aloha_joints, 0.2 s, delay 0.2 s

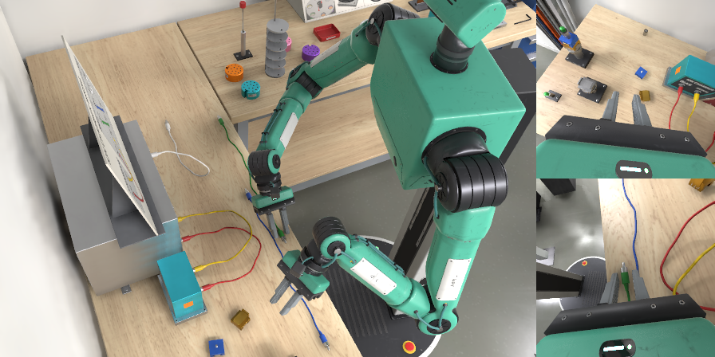R joints 25 29 -61 107 64 -65 -48, 390 20 18, -16 62 -77, 97 25 0, 25. L joints -3 14 -8 140 -11 -104 36, 452 310 176, 55 31 -78, 49 -87 0, 25. Torso joints 779. Base. Camera 611 824 1327, -13 -60 -79, -99 17 4
[-0.053, 0.248, -0.135, 2.436, -0.200, -1.811, 0.623, 0.23, 0.440, 0.506, -1.063, 1.876, 1.125, -1.141, -0.846, 0.23, 0.779, 0.000, 0.000, 0.000]

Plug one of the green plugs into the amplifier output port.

[-0.051, 0.248, -0.134, 2.434, -0.199, -1.812, 0.622, 0.23, 0.435, 0.505, -1.065, 1.865, 1.128, -1.130, -0.864, 0.04, 0.779, 0.000, 0.000, 0.000]
